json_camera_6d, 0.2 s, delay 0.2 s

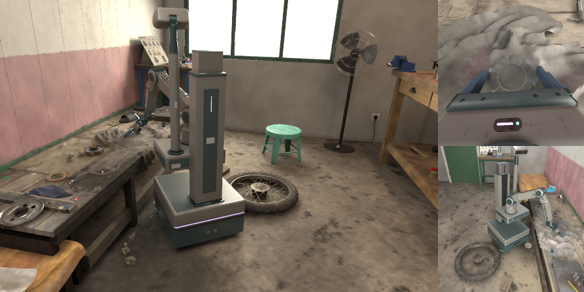R -667 -91 2263, -76 59 27, 6 -35 93, 110. Base. Camera 750, 3 -94 -35
{"arm": {"position": [-0.667, -0.091, 2.263], "rotation": [-0.646, -0.727, -0.231, 0.062, -0.352, 0.934], "gripper": 0.110}, "base": [0.000, 0.000, 0.000]}

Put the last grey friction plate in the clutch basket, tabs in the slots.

{"arm": {"position": [-0.667, -0.090, 2.263], "rotation": [-0.647, -0.725, -0.236, 0.062, -0.359, 0.931], "gripper": 0.092}, "base": [0.000, 0.000, 0.000]}
